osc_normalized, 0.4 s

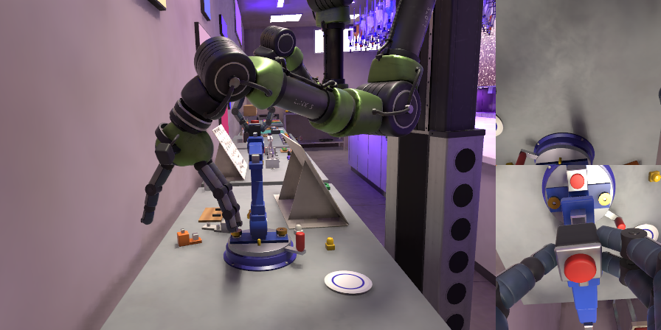R 381 -72 339, 4 14 -99, -96 27 0, 26, tips 0 -21 144, 12 21 146, -12 21 146. L 601 320 233, 0 0 -100, 86 -50 0, 126, tips 0 75 145, 12 -74 147, -12 -74 147. Base. Camera 643 881 415, -24 -95 -18, -97 25 -4

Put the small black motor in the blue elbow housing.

[-0.015, -0.004, -0.062, -0.004, 0.024, 0.000, 0.83, 0.000, 0.000, 0.000, 0.000, 0.000, 0.000, 0.000, 0.000, 0.000, 0.000, 0.000, 0.000, 0.000, 0.000, 0.000, -1.00, 0.000, 0.000, 0.000, 0.000, 0.000, 0.000, 0.000, 0.000, 0.000, 0.000, 0.000, 0.000]
